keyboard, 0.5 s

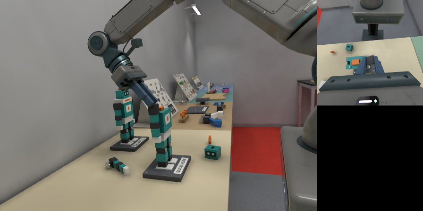R -30 85 577, 58 78 -22, -35 0 -94, 23. Base. Camera 321, -2 17 99, 100 9 0

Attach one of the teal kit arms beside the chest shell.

> f2 x10
